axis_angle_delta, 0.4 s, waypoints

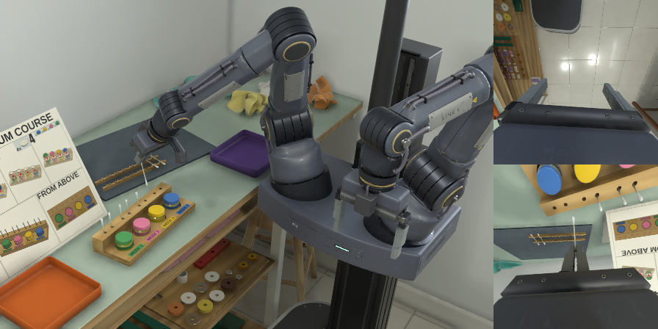R 341 -450 146, -3 -57 -82, 100 -5 0, 4. L 396 204 264, 0 0 -100, 0 100 0, 110. Base. Camera 1292 570 977, -69 -50 -52, -61 79 5

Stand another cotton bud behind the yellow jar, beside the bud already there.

right position: 2.8 3.6 -0.1; rotation: -1.00 0.08 0.06 14.5; gripper: 0.0
left position: 0.0 0.1 0.0
base: 0.0 0.0 0.0
